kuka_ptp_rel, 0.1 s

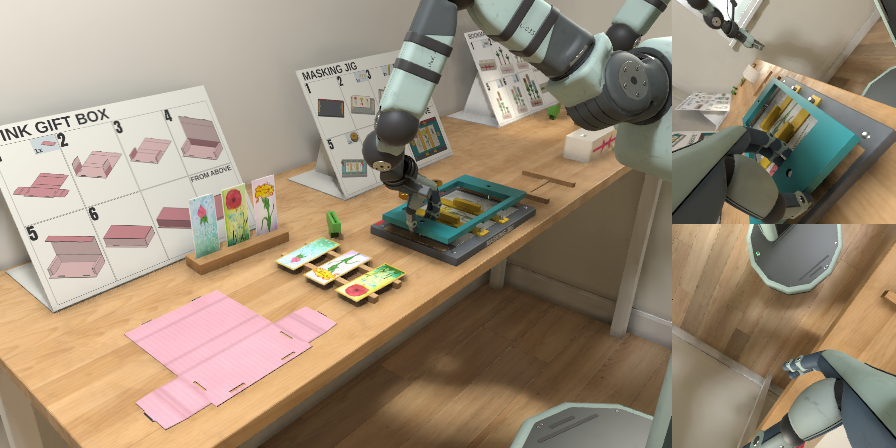R joints 144 0 27 132 48 -22 -82, 339 -273 121, 0 -93 -37, 0 37 -93, 81, tips 12 -10 103, 20 89 104, 5 90 105, -8 34 55. L joints 149 42 -59 116 -47 -38 -118, 270 406 48, 5 -7 -100, -35 93 -8, 37, tips 12 -15 104, 21 -64 105, 5 -64 105, -8 -35 47. Torso joints 680. Base. Camera -576 1011 531, 81 -41 -43, -45 -89 0

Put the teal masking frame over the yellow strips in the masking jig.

R: GRIP(80.1)
L: PTP_REL {A1 -0.62, A2 0.55, A3 0.37, A4 -0.13, A5 0.20, A6 0.44, A7 -0.48}
L: GRIP(22.4)
